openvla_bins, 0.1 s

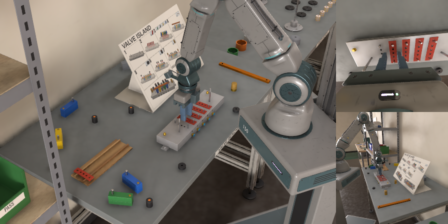R 68 11 1753, -1 79 61, 56 -51 66, 29. Base. Camera 1148, 0 -79 -62

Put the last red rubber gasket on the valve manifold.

113 132 117 128 130 128 83 128 128 128
